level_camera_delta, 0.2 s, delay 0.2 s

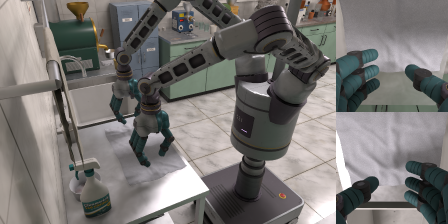R -227 731 1175, 0 100 1, -90 0 -43, 56, tips 0 -43 232, 37 41 235, 0 41 234, -37 41 235. L -71 732 838, 0 100 -1, 91 0 42, 56, tips 0 43 231, 37 -41 235, 0 -41 234, -37 -41 235. Camera 1695, 0 52 86, 100 0 0

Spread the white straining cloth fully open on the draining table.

R499508499500499500499t500501500i500500500m500500500r500499500 L500507500500500500500t500500500i500500500m500500500r500500500
